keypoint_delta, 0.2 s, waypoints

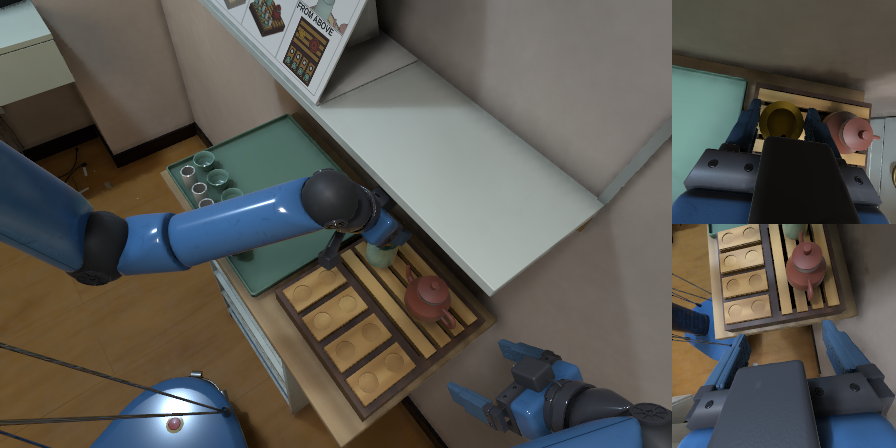R 240 614 174, -38 76 52, 81 0 59, 94. L 128 628 430, 51 78 37, 60 -1 -80, 57. Base. Camera 778, 4 83 56, 100 -5 0

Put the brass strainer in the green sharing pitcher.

L499505500498501504503501497 B500500500
